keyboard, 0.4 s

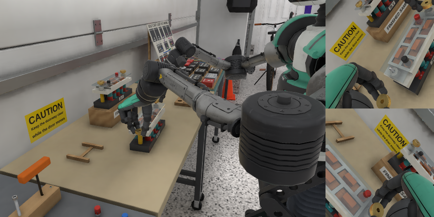R -25 333 893, -1 100 2, -100 -1 1, 18, tips 14 30 125, 24 63 125, 6 63 126, -10 43 56, -22 42 51. L -69 340 652, 0 100 0, 70 0 -71, 19, tips 15 -29 124, 23 -63 125, 6 -62 125, -10 -41 57, -22 -41 52. Base. Camera 1298, 0 38 92, 100 0 0

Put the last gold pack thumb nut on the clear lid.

R> x15 L> a3 r24 w53 x15 ring -1 -1 -1 little -1 -2 -2
